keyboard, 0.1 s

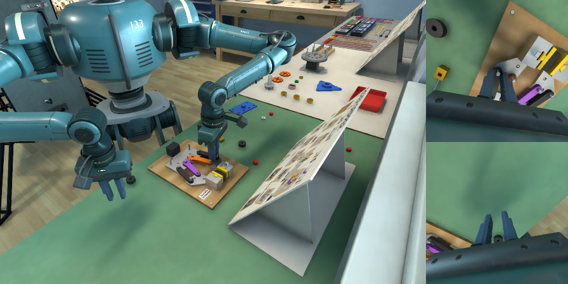R -257 473 406, 0 100 0, -98 0 -19, 20. L -9 501 586, 0 100 0, -42 0 -91, 15. Base. Camera 1352, -1 61 79, 100 2 0

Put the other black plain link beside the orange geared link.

L> z14
